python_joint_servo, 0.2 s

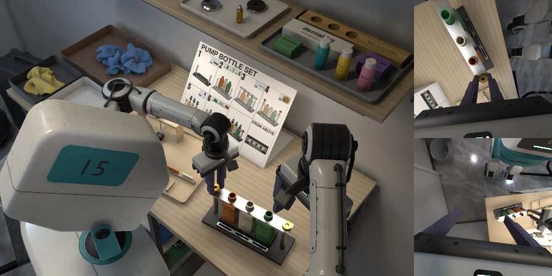R joints 141 34 -100 80 131 -115 52, 395 -194 470, 0 0 -100, 0 100 0, 128. L joints 93 42 -88 106 -87 94 -21, 440 174 153, 0 0 -100, -100 -8 0, 26. Torso joints 376. Base. Camera 16 -464 1226, 35 57 -74, 84 -54 -1
right.servo_j([2.467, 0.585, -1.741, 1.401, 2.278, -2.009, 0.915])
right.gripper.move(0.128)
left.servo_j([1.622, 0.734, -1.535, 1.855, -1.515, 1.632, -0.367])
left.gripper.move(0.026)
torso.move(0.376)
base.move(0.000, 0.000, 0.000)

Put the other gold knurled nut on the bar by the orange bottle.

right.servo_j([2.466, 0.584, -1.741, 1.399, 2.277, -2.009, 0.914])
left.servo_j([1.605, 0.735, -1.521, 1.858, -1.528, 1.638, -0.872])
left.gripper.move(0.018)
